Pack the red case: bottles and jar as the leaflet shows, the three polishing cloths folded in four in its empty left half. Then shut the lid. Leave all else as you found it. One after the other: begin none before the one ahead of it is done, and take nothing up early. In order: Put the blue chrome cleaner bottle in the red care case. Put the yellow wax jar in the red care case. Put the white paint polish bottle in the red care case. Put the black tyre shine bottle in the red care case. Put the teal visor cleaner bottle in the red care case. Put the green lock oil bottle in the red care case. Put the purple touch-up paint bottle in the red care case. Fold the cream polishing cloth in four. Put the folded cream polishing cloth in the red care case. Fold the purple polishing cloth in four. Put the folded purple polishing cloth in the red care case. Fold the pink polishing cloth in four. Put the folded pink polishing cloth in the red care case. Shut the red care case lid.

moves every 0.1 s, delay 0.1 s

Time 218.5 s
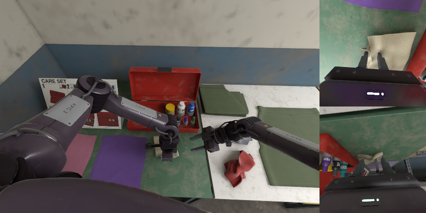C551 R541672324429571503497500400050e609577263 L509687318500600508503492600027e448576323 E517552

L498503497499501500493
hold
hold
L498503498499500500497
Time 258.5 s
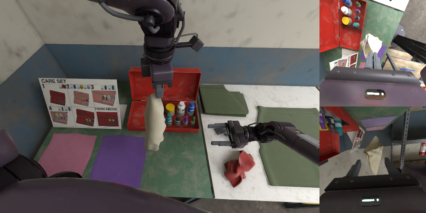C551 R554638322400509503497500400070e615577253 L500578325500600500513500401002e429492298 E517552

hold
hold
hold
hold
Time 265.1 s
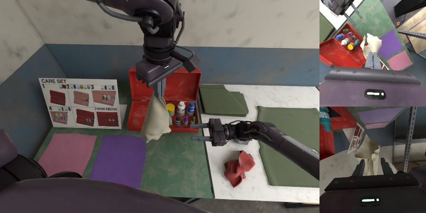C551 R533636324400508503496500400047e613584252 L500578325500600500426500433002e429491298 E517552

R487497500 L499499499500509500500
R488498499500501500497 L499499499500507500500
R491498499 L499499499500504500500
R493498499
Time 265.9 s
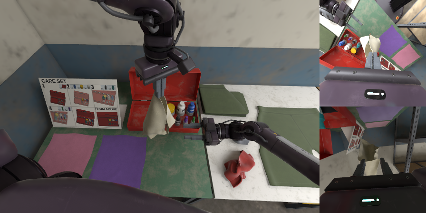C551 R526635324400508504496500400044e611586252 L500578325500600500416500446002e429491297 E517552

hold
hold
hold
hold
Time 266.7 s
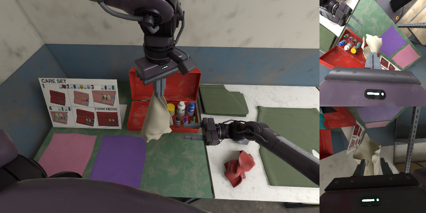C551 R526635324400508504496500400044e611586252 L500578325500600500416500446002e429491297 E517552

hold
hold
hold
hold
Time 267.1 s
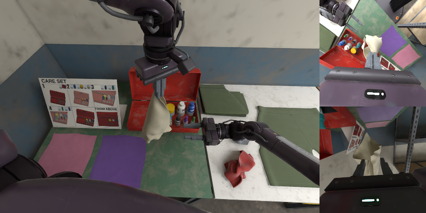C551 R526635324400508504496500400044e611586252 L500578325500600500416500446002e429491297 E517552

hold
hold
hold
hold
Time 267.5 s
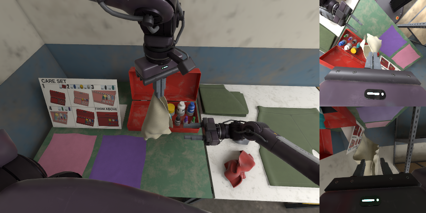C551 R526635324400508504496500400044e611586252 L500578325500600500416500446002e429491297 E517552

hold
hold
hold
hold
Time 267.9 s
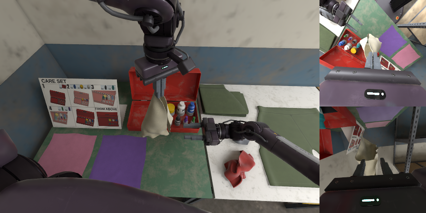C551 R526635324400508504496500400044e611586252 L499578325500600500416500446002e429491297 E517552

hold
hold
hold
hold
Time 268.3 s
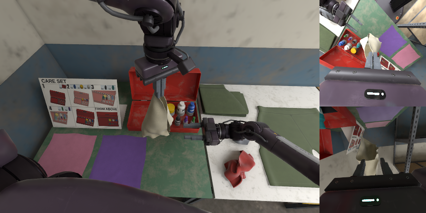C551 R526635324400508504496500400044e611586252 L500578325500600500416500446002e429491297 E517552

hold
hold
hold
hold
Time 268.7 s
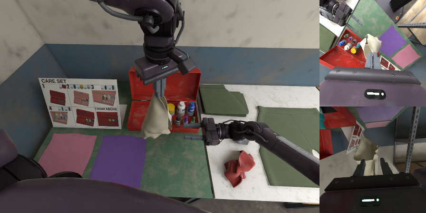C551 R526635324400508504496500400044e611586252 L500578325500600500416500446002e429491297 E517552

hold
hold
hold
hold
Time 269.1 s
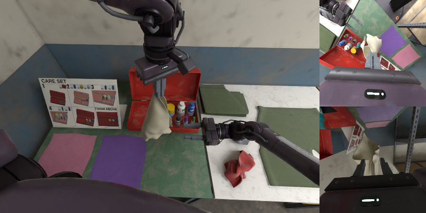C551 R526635324400508504496500400044e611586252 L500578325500600500416500446002e429491297 E517552

hold
hold
hold
hold
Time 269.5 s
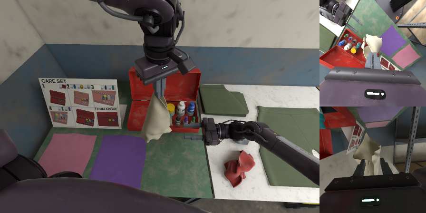C551 R526635324400508504496500400044e611586252 L500578325500600500416500446002e429491297 E517552

hold
hold
hold
R494500499500500499503
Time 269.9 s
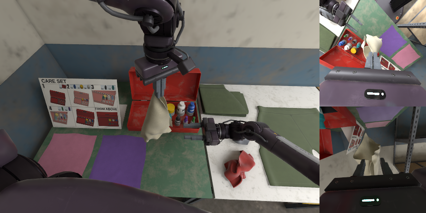C551 R526635324400508504496500400044e611586252 L500578325500600500416500446002e429491297 E517552

R489499499500499499497
R484499500
R480499500501500500495
R478499500
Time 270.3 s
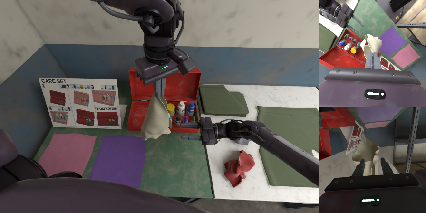C551 R523635324400509503496500400047e610587253 L499578325500600500416500446002e429491297 E517552

R478499499500500500496
R478499499
R479499500e493502508
R483499500e494501508
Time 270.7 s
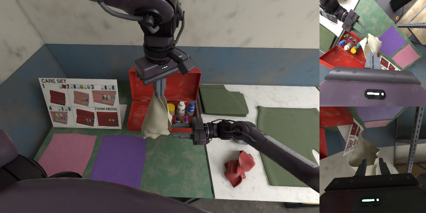C551 R512635325400509503497500400037e607590255 L500578325500600500416500446002e429491297 E517552

R489499500
R494499499
hold
hold
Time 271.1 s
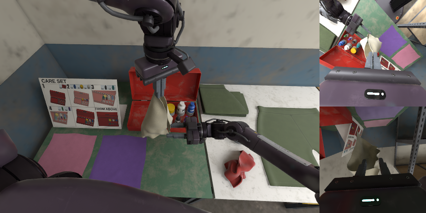C551 R507634325400509504496500400037e605591256 L500578325500600500416500446002e429491297 E517552

R500499499500500500479
R499499499
hold
hold
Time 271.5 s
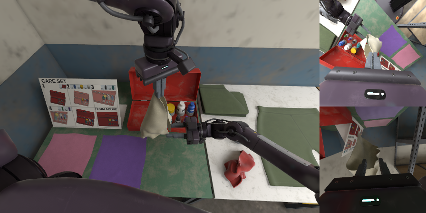C551 R507634325400509504496500400036e605591256 L500578325500600500416500446002e429491297 E517552

hold
hold
R500500499500500500484
R499500499
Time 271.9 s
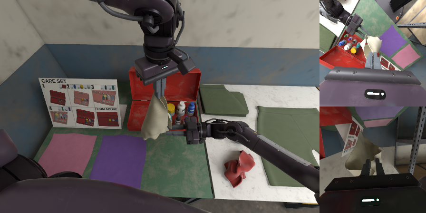C551 R507634325400509504496500400016e605591256 L500578325500600500416500446002e429491297 E517552

hold
hold
hold
hold
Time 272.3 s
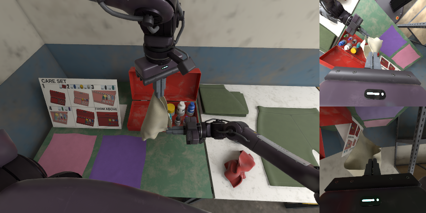C551 R507634325400509504496500400002e605591256 L500578325500600500416500446002e429491297 E517552

hold
hold
hold
hold
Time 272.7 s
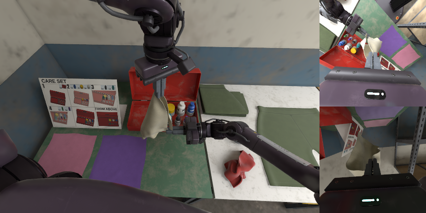C551 R507634325400509504496500400002e605591256 L500578325500600500416500446002e429491297 E517552

hold
hold
hold
hold
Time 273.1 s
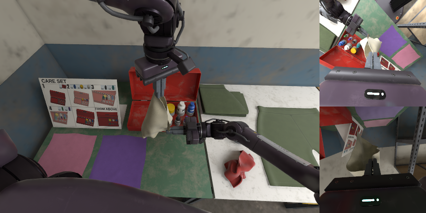C551 R507634325400509504496500400002e605591256 L500578325500600500416500446002e429491297 E517552

hold
hold
hold
hold
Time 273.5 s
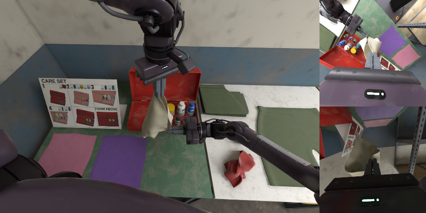C551 R507634325400509504496500400002e605591256 L500578325500600500416500446002e429491297 E517552

hold
hold
hold
hold
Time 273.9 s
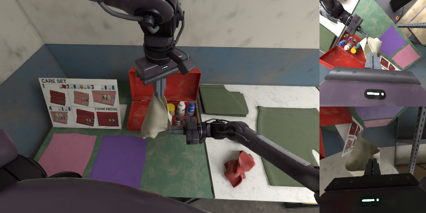C551 R507634325400509504496500400002e605591256 L500578325500600500416500446002e429491297 E517552

hold
hold
hold
hold
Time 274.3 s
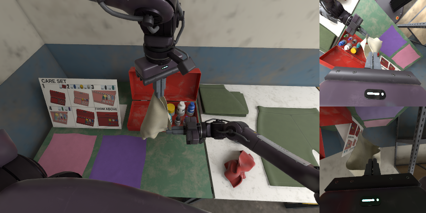C551 R507634325400509504496500400002e605591256 L500578325500600500416500446002e429491297 E517552

hold
hold
hold
hold
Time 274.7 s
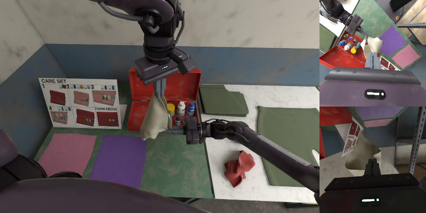C551 R507634325400509504496500400002e605591256 L500578325500600500416500446002e429491297 E517552

hold
hold
hold
hold
hold
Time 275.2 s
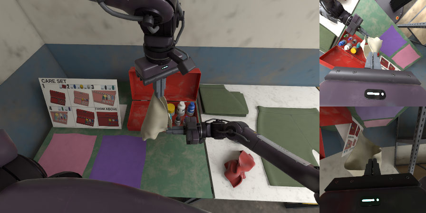C551 R507634325400509504496500400002e605591256 L500578325500600500416500446002e429491297 E517552

hold
hold
hold
hold
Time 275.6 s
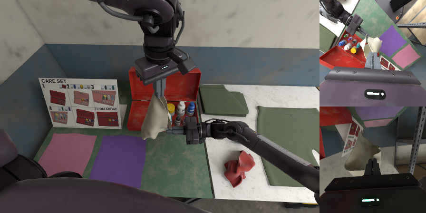C551 R507634325400509504496500400002e605591256 L500578325500600500416500446002e429491297 E517552

hold
hold
hold
hold
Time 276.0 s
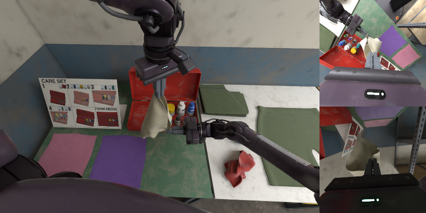C551 R507634325400509504496500400002e605591256 L500578325500600500416500446002e429491297 E517552

hold
hold
hold
R501499499500500499500 L499500499500499499500
R503499499500500497500 L498501499500498499500
